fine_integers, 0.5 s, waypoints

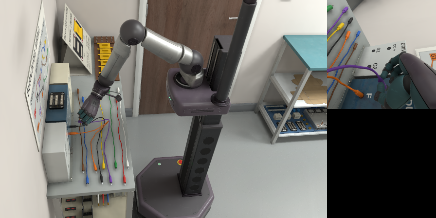R 566 87 142, 60 9 -80, 7 98 17, 2, tips 17 34 106, 18 57 108, 7 45 63, -10 43 56, -22 42 51. Base. Camera 494 1208 1295, -20 -70 -68, -98 17 11
56583,8670,14154,1561,24953,1799,183,1714,3430,10632,1849,5692,10768,656,4534,6327,-1002,4328,5587,-2212,4152,5130,0,0,0

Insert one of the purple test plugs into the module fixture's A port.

58814,10195,13070,403,25005,2329,0,1828,3941,10340,1978,5195,10475,660,4451,6293,-1013,4348,5558,-2113,4152,5131,-32,19,0
